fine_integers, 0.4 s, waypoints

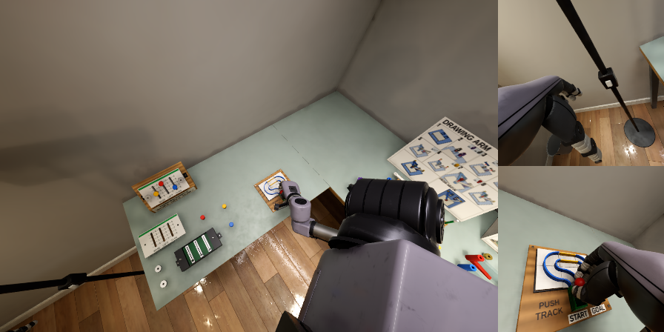R 208 -398 41, 15 -7 -99, 49 -86 14, 13, tips 15 33 124, 22 60 125, 5 61 125, -12 42 56, -27 39 52. L 593 425 213, 0 0 -100, -100 0 0, 96, tips 15 12 123, 26 -105 124, 5 -106 125, -16 -106 122, -40 -102 103. Base. Camera 193 -55 882, 24 -40 -88, -86 -52 0
20779,-39757,4143,29235,7835,1983,1297,1479,3250,12391,2159,5991,12505,500,6103,12477,-1164,4152,5644,-2748,3897,5191,59261,42476,21290,-22214,22210,0,9600,1502,1197,12309,2592,-10542,12444,500,-10618,12530,-1612,-10640,12165,-3973,-10204,10317,0,0,0

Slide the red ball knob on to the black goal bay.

22846,-40208,4175,30480,8165,2562,0,1595,4475,12032,2065,5342,12293,500,5492,12219,-1163,4343,5549,-2747,3996,5102,59248,42467,21282,-22219,22206,-1,9600,1500,1195,12310,2592,-10540,12445,500,-10616,12531,-1612,-10641,12165,-3973,-10203,10318,-2,7,0
